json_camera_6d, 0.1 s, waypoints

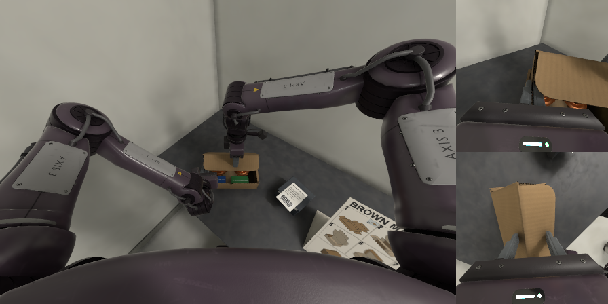R 30 24 624, 0 61 79, 0 79 -61, 56. L -99 66 675, -3 -50 87, 100 -8 -1, 2. Base. Head 0 53. Camera 707, 0 -60 -80
{"right": {"position": [0.030, 0.024, 0.624], "rotation": [1.000, 0.000, -0.001, 0.000, 0.793, -0.609], "gripper": 0.056}, "left": {"position": [-0.099, 0.066, 0.675], "rotation": [-0.074, -0.864, -0.499, 0.997, -0.081, -0.007], "gripper": 0.002}, "base": [0.000, 0.000, 0.000], "head": [0.000, 0.921]}

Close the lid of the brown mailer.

{"right": {"position": [0.032, 0.015, 0.603], "rotation": [1.000, -0.006, -0.001, 0.004, 0.796, -0.605], "gripper": 0.056}, "left": {"position": [-0.100, 0.065, 0.675], "rotation": [-0.076, -0.868, -0.490, 0.996, -0.084, -0.006], "gripper": 0.025}, "base": [0.000, 0.000, -0.001], "head": [0.005, 0.921]}
